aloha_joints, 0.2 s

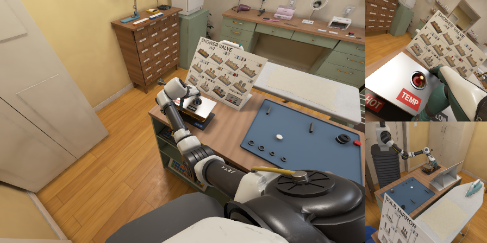R joints 35 -2 69 -39 -79 58, 604 -320 83, 9 -11 -99, 52 -84 14, 96, tips 16 -19 119, 22 114 120, 4 109 123, -12 110 120, -28 102 104. Torso joints 405. Base. Head -25 50. Camera 67 -36 643, 57 -27 -77, -42 -91 0
[0.613, -0.031, 1.208, -0.688, -1.371, 1.016, 1.00, 0.016, -0.019, 0.119, 0.022, 0.114, 0.120, 0.004, 0.109, 0.123, -0.012, 0.110, 0.120, -0.028, 0.102, 0.104, 0.405, 0.000, 0.000, 0.000, -0.437, 0.873]

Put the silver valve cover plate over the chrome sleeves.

[0.617, -0.024, 1.211, -0.668, -1.380, 1.010, 1.00, 0.011, -0.007, 0.121, 0.022, 0.096, 0.126, 0.004, 0.104, 0.124, -0.012, 0.101, 0.123, -0.029, 0.103, 0.103, 0.405, 0.000, 0.000, 0.001, -0.435, 0.873]
